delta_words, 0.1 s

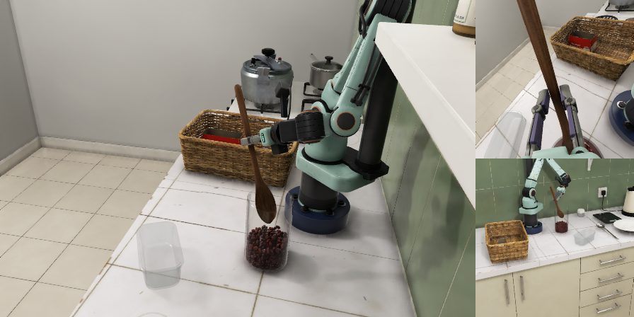R 43 366 780, -44 49 75, 86 0 51, 17. Camera 634, 1 47 88, 100 -3 0

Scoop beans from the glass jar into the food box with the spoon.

R right 12 down 9 near 20 tipaway 9 tipleft 5 close 17
